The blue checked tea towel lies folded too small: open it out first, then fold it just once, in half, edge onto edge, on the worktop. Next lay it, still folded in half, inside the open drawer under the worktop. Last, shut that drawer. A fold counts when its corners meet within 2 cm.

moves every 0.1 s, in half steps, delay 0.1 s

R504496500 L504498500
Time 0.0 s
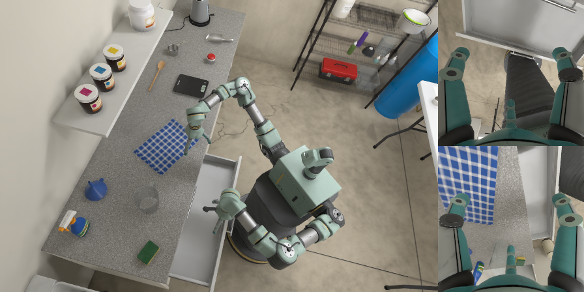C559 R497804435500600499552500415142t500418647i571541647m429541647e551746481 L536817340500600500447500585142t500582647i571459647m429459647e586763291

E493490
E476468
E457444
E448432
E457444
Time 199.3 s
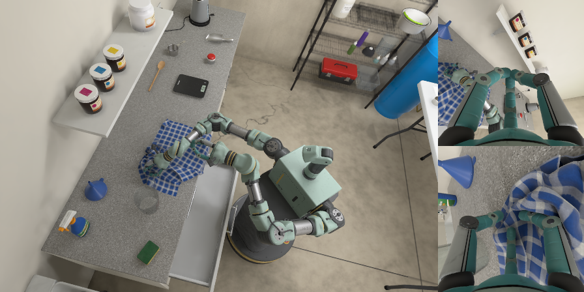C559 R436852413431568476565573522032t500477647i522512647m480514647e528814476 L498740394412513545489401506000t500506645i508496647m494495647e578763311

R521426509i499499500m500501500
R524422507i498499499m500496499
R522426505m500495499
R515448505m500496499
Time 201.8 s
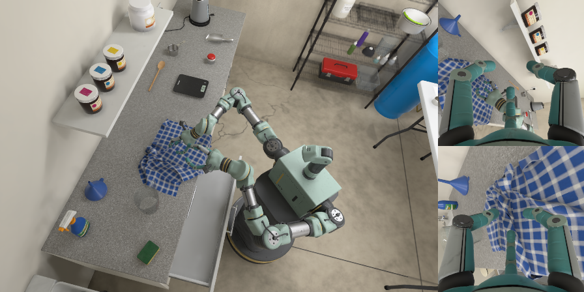C559 R473832443432572487571569515047t500468647i528516647m473516647e559791506 L495757392413518545484402509061t500539646i533480647m467480647e576772307

R611528589502516491500e615452537 L485604487493500489500
R609534587502516491500e616460530 L484604485495500489500t500499501m501501500
R608538585502516489500e614462522 L482604486493500489500
R606544584500516490500e613472517 L482602486493500489500t500499500
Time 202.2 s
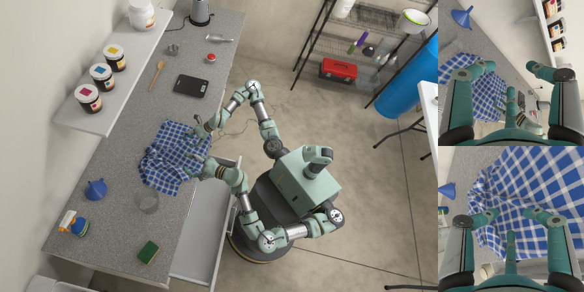C559 R492837459435575493575566508047t500468647i528516647m473516647e579782513 L492775390414526544477403512060t500538646i532481647m467481647e574782305

R599550579500514492500e603480509 L483604488493500489500
R576556562501510494500e576500507 L483604488495500489500
R551558541501506496500 L483604490495500489500
R525554519 L483604490495500489500
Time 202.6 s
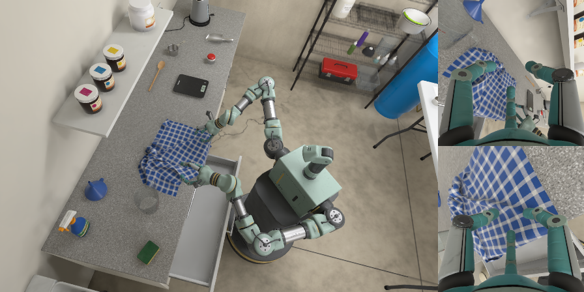C559 R508845472438578498578562502047t500468647i528516647m473516647e598778515 L489793388416532543471405515058t500537646i532481647m468481647e573792304

R508542508 L484604492493500489500
R484526520500502502500 L484604492493500489500
R466510537500506502500e482512502 L484602492493500489500
R449500553501508504500e478508501 L486600491495500489500
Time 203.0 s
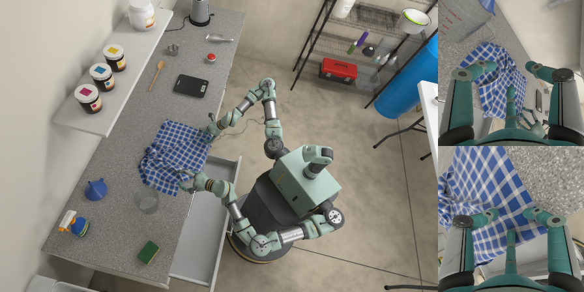C559 R510853475438579499579562501047t500468647i528516647m473515647e599781516 L485811387418539542465408518058t500537646i532481647m468481647e573800305

R442498559501508504500m500502500e473508500 L486598493495500489500
R439498562501508504500i501502501e471506499 L486592495495500489500
R439498562501508504500m499503500e467508498 L486580495494498491500
R439498562501508504500 L488568495496500493500
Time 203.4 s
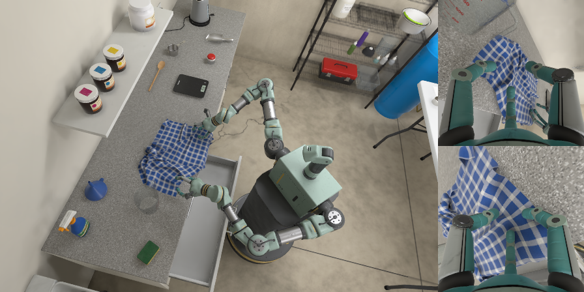C559 R501853484437578502578563498046t500468647i527515646m473514646e596782516 L482828385421546541459411521058t500537646i532481647m468481647e573808307

R439498562501508504500i501503501 L492556494497500495500
R439498562501508504500i502503501m499503501 L497538495
R439498562501508506500e460512495 L500518498
R442498559501508506500e460516495
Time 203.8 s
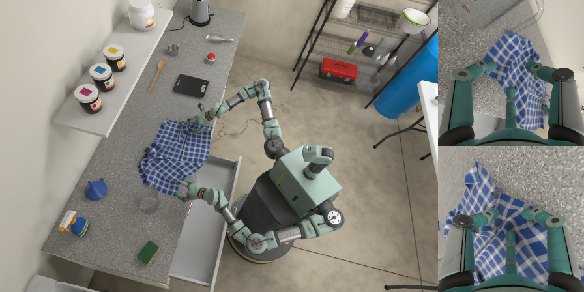C559 R491853495436577505576564495047t500468647i526515646m472515646e590782515 L480839385423550540456413523058t500537646i532481647m468481647e573812309

R445500556m500503501e462514495 L502498501
R452500550501506504500i503503501e464510494
R461496542e468512495
R483476525500504502500e491498498
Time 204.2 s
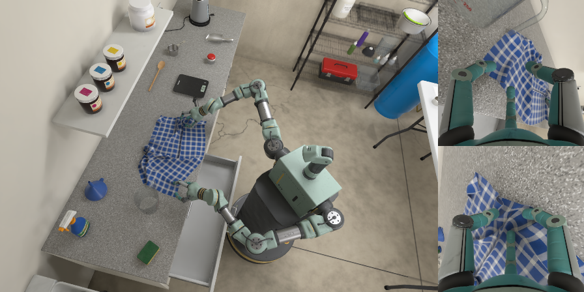C559 R481853504434575507575566492047t500468647i527515647m472516646e585783515 L480840385423550540456413523058t500537646i532481647m468481647e573812309

R507452511e513488501
R531432499
R548424493i499499500m500499500
R569432486500502500500i499498499m500498499
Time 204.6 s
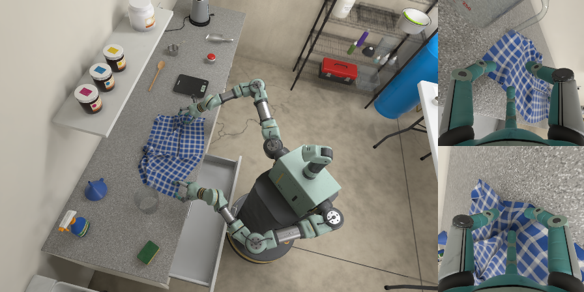C559 R480848508434575508574567491050t500468647i529518647m472518647e586782515 L480840385423550540456413523058t500537646i532481647m468481647e573812309

R588448481500504498500
R604468480500506498500e582472499
R612482478499506496500e590476497
R612490478499506496500e589484495
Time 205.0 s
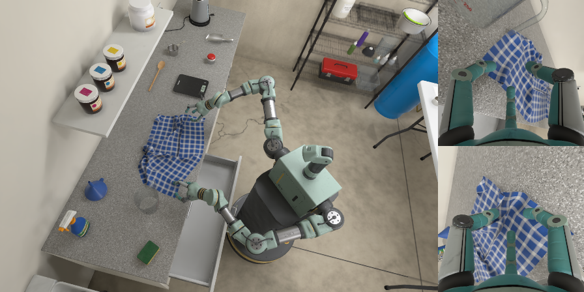C559 R493839505435575510574566490048t500468647i528516646m472516646e598775515 L480840385423550540456413523058t500537646i532481647m468481647e573812309

R606494479499506496500
R596496481499506496500
R582496483
R556496487
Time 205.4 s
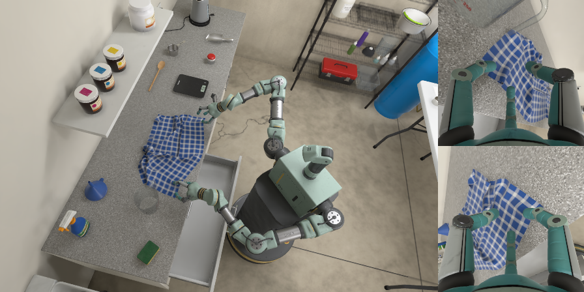C559 R510838502436576512575565487048t500468647i528516646m472516646e613772513 L480840385423550540456413523058t500537646i532481647m468481647e573812309

hold
R510498498
R502498500500502500500
hold
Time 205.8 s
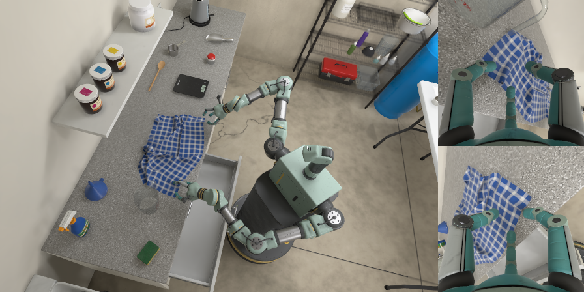C559 R517838500437577512575564486048t500468647i528516646m472516646e619771512 L480840385423550540456413523058t500537646i532481647m468481647e573812309

hold
R504496499
R494504501500498500500t500495500i504503500m496502500 L498502500500498498500
R479516505500496500500 L489512505497494497500
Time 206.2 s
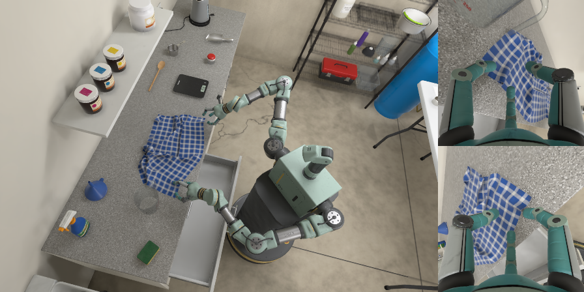C559 R517838500437577513575564485048t500468647i528516646m472516646e619771512 L480840385423550540456413523058t500537646i532481647m468481647e573812309

R459530508i503502500e450532516 L476522510496490493500
R447540510500494500500m498501500e441540518 L468530512496488491500
R443546511500494500500e436544517 L464536513496488491500
R445548511500494500500 L467538510496488491500
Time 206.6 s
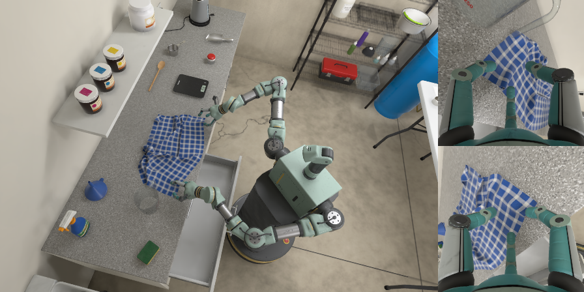C559 R510843502437577511576564487057t500463647i532518647m468518646e613775514 L476844386423554535451416522058t500537646i532481647m468481647e572812315

R459542508 L475534508496490493500
R474532504500498502500 L487526505
R490522500500498502500 L494518501
R498518499 L500516500
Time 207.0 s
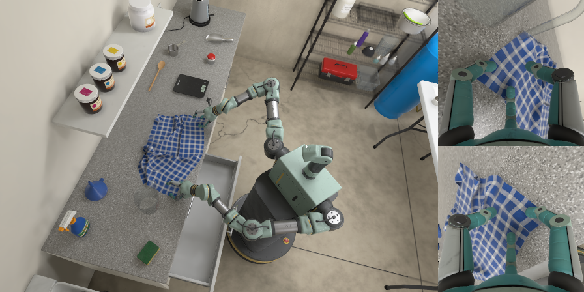C559 R503850503437577510576564489057t500463647i532518647m468519646e605780516 L471850388424558530446418521058t500537646i532481647m468481647e570813324

R502514500 L503514497
L504508499
hold
hold
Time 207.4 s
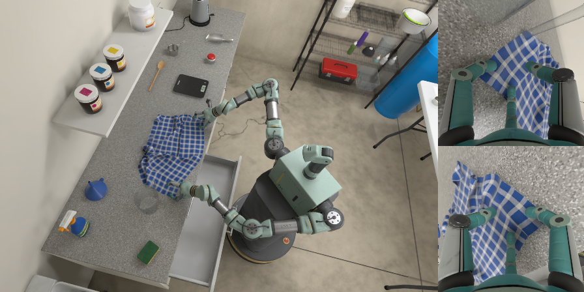C559 R503853503436576509576565489057t500463647i532518646m468518646e604782516 L471852387424557530447418521057t500537646i532482647m468483647e570814325

hold
L502500500504498499500m500497500
Ri501501501 L501500498507498496500
Rm500502501
Ri501502501 L501500498506500499500i499498500m499497500
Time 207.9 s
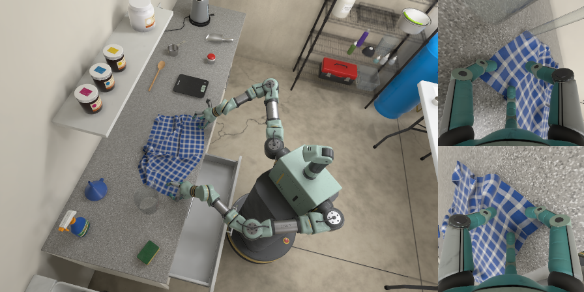C559 R503853503436576509576564489057t500463647i531518646m468518646e604782516 L471852387424557531446418519057t500537646i532483647m469483646e570814325

Lm499497500
Li500497500m499497500
L504500499i500496500
Ri502502500m500502500
R504502499t500505500i495498500m505498500 L506502499t500495500i496500500m504501500
R506504499 L508506498m504502500
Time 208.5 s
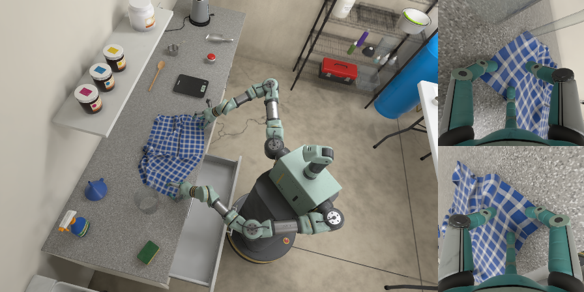C559 R503853503436576509576564489057t500463647i532518647m468518647e604782516 L471852387424557532446418517057t500537646i531483646m468482646e570815324

R508504498t500505500 L508508498t500495500i496501500
R508504498t500505500i495498500m505499500 L508508498t500495500i496500501m504502500
R508504498t500505500i495499500m505499500 L508506498t500495500i496500501m504501500
R508504498t500505500i496499500 L505506497t500495500i496499501m504500501
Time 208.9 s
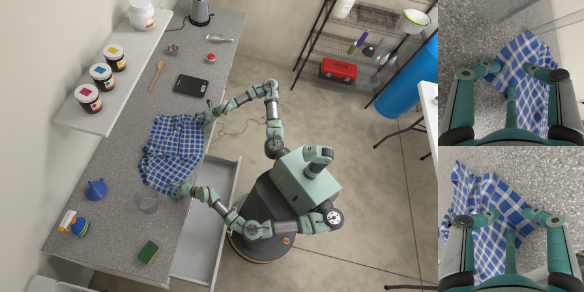C559 R503853503436576509576565489044t500469647i526514646m473514646e604782516 L471853387424557532446418517046t500531646i527487646m472486646e571815324

Rt500505500i496499501m504499501 L505506497t500495500i496499501m504500501
R506502499t500505500i496499501m504500501 Lt500495500i495499500m504500500
R506502499t500505500i496499501m504500501 L506506499t500495500i495499500m505500500
R506502499t500505500i495499500m505499500 L506506499t500495500i496499501m505500500
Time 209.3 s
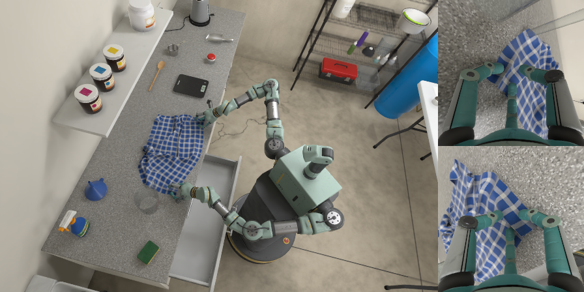C559 R504854503436576509576565489032t500476647i521511647m478510646e605782516 L472854387424557532446418517034t500524646i522490646m476489646e571816323

R506504501t500505500i495499500m505499500 L506506499t500495500i496499501m505499500
R506504501t500505500i495499500m505500500 L505506497t500495500i496499501m505499501
R506502501t500505500i495499500m505500500 L506506499t500495500i496500501m505499501
R506502499t500505500i496499501m504500501 L505506497t500495500i496500501m505499501
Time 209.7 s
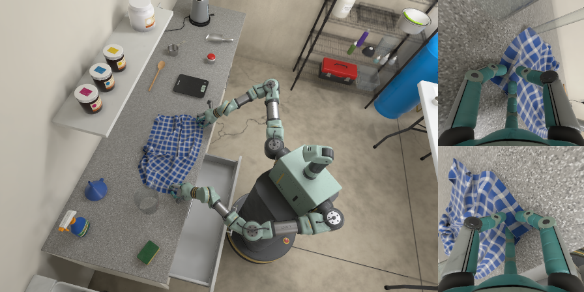C559 R505855503436576509576565489019t500482647i515507646m483507646e605783516 L472854387424557532446418517022t500518646i517493646m480492646e571817323

R506502499t500505500i496499501m504500501 L505506497t500495500i495500500m505499500
Rt500505500i495499501m504500501 L505506497t500495500i495500500m506500500
Rt500505500i495499500m505500500 Lt500495500i495500500m506499500
Rt500506500i494499500m506500500 Lt500495500i495500500m506499500
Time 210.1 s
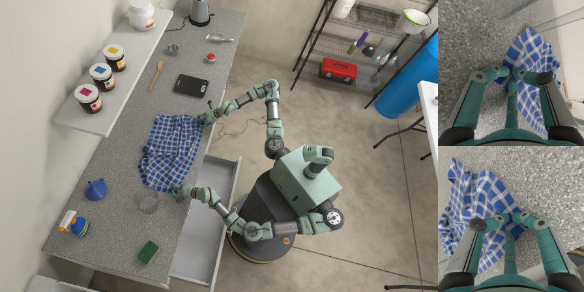C559 R505855503436576509576565489009t500488647i511504647m487504647e606783516 L473855387424557532446418517011t500511647i512496646m485495646e571817322

Rt500507499i494498499 Lt500495500i495500500m506499500
Rt500502498i493498499m507499499 Lt500495500i495500500m506499500
Rt500502498i492497499m503501499 Lt500494500i495501500m506500500
Rt500515493i484493490m516494491 L501502498t500493499i494501500m507500500
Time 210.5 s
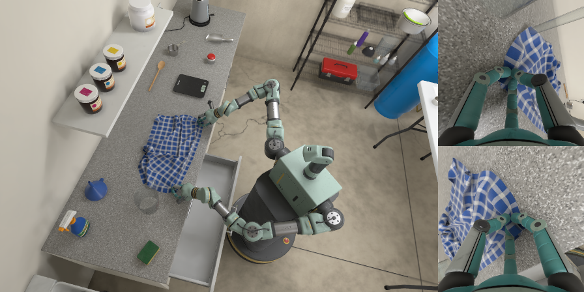C559 R505855503436576509575565489005t500490648i509503648m488504648e606783516 L473855387424557532446418517003t500507648i509497647m488497647e571817322

R502498500t500525486i473487478m528487480e498506500 L501498498t500495498i493502499m503499499
R501490498t500532478i465482465m535482469e496500499 L502492500t500497498i492502499
R503478497e500492498 L504480499t500489495i488504494m513504494
R503464497t500530479e503480497 L507464503t500479488i476512482m526512484
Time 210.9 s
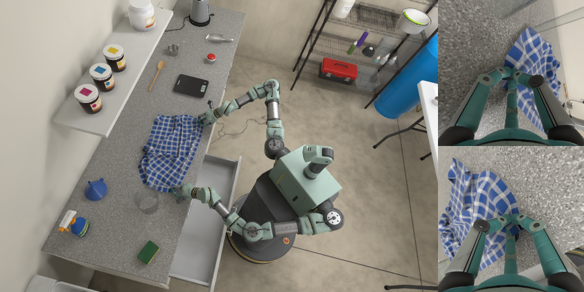C559 R505855503436576509575565489001t500492647i507503648m491504646e606783516 L473855387424557532446418517001t500506648i508498649m488496648e571817322

R505452497i466481467e501472494 L509452504t500470479i466519467m535518471
R505444495e503468493 L512444505t500469477i465521464m536520467
R505452495e501472494 L511452504m535521468
R503468497i466485469e499484496
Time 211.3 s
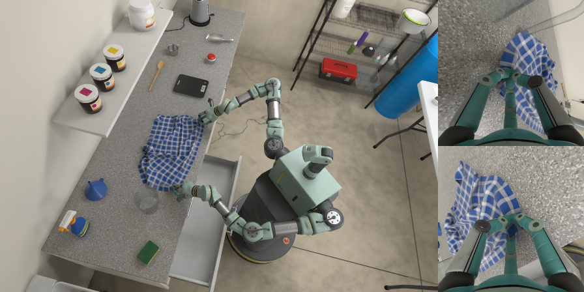C559 R506848502436577509576564489000t500494646i506499646m491505646e607779516 L473849388424557532446418517000t500503647i507496649m493496646e571814321

L504486501m532517470
Li467523466m532518470
Lt500471478
Lt500489492i484514487m517509490
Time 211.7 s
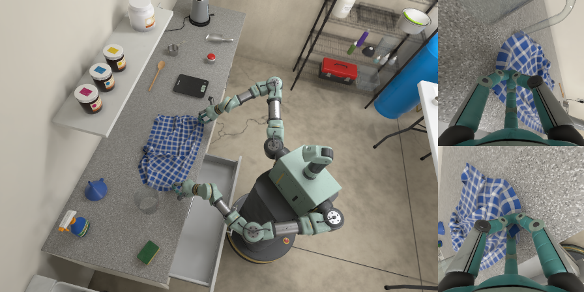C559 R506845502436577509576564489000t500494646i507500647m492505646e608777515 L474845388424557532445418517000t500502647i504493648m493497646e570811321

Lt500488492i483514487m517509489
Lt500486490i480515484m520511486
L504496499t500480486i474518478m526513480
Lt500484489i479514483m521510485
Lt500486490i482512485m518508487
L504496499t500494494i489508490m511504492
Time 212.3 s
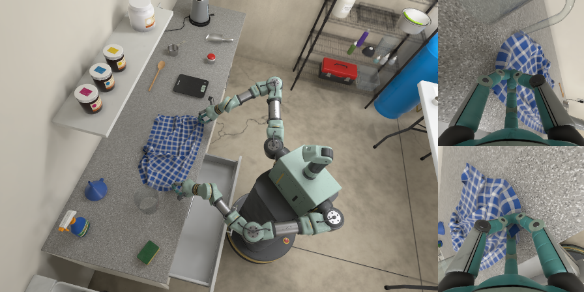C559 R506845502436576509576564489000t500494646i507500647m492505646e608777515 L474845388424557532445418517000t500504647i504495647m493498646e570811321

Lt500514499i508497498m493493499
L503496497t500525500i524487500m478484501
L503496497498500500500t500528501i526485501m476483502
L503494497t500520501
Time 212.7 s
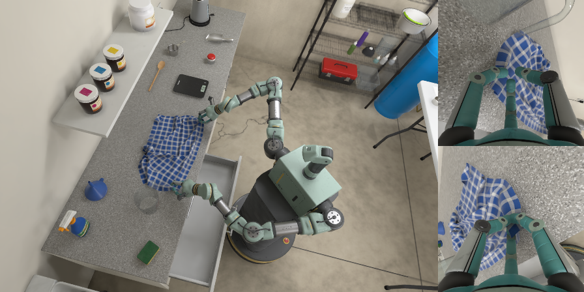C559 R506845502436576509576564489000t500494646i507500647m492505646e608777515 L474845388424557532445418517027t500522646i517489646m481488646e570811321

L505494497496500501500i509495500m492495500
L505492497t500503500i503499500m498499500
L505492495496500501500
L505492495
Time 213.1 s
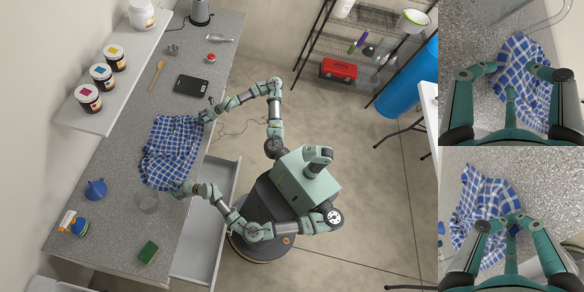C559 R506845502436576509576564489000t500494646i507500647m492505646e608777515 L474845387424557531446418519057t500536646i531481647m469481647e570811320

L505492495496500501500m500501500
Lt500499500i500501500
L503494497m501501500
L503494497499500502500i499501500
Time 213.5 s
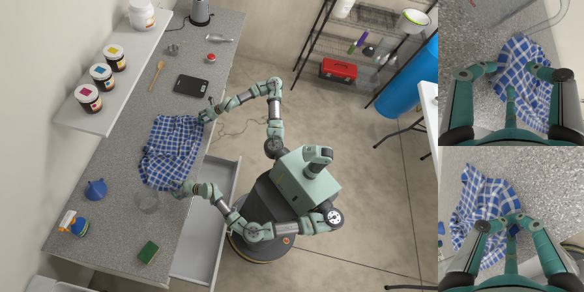C559 R506845502436576509576564489000t500494646i507500647m492505646e608777515 L474844387424558530446418520056t500536646i531482647m469482647e570810320

hold
hold
hold
L500510508500506502500
L495522515500512502500
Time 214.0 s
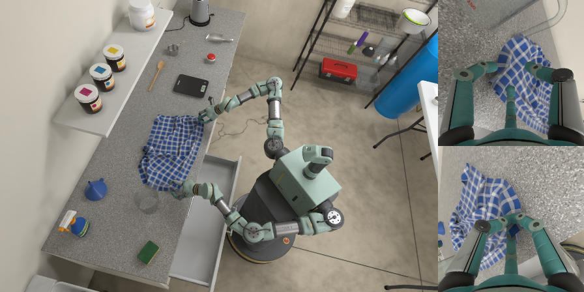C559 R506845502436576509576564489000t500494646i507500647m492505646e608777515 L474844386423557529447418521054t500535646i530483647m470482647e570810320

L494530518500512502500
L497528513500510502500
L501526506
L502522501
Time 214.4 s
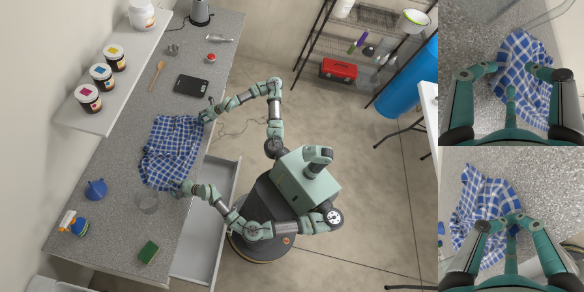C559 R506845502436576509576564489000t500494646i507500647m492505646e608777515 L473848389425557534449418524054t500535646i530483647m470482647e570812322

L504514499
hold
hold
hold
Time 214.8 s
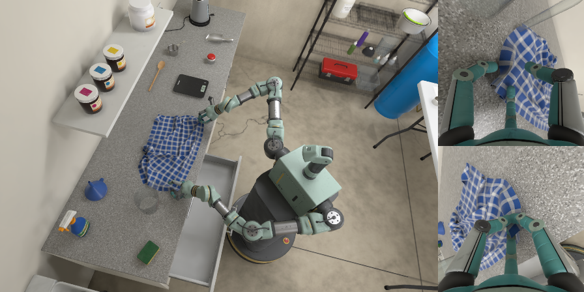C559 R506845502436576509576564489000t500494646i507500647m492505646e608777515 L473851389425556535449417524054t500535646i530483647m470482647e571814322

hold
L506500499t500496501i496503500m504503500
L508504500
Lt500496500i495503500m504503500
L508504500t500494500i495502500m504502500
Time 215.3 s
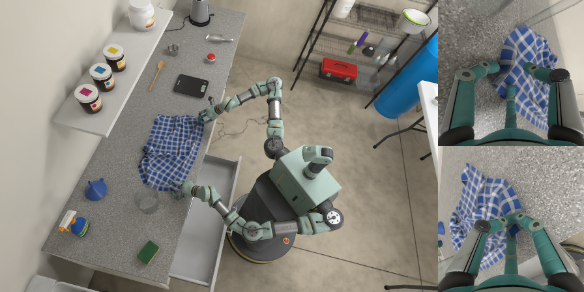C559 R506845502436576509576564489000t500494646i507500647m492505646e608777515 L473852389425556535449417524047t500532647i527485647m473485647e571815322

Lt500494500i495502500m504502500
L505502497t500495500i495502500m504502500
L505502497t500495500i496503500m504502500
L505502497t500495500i496503500m504502500
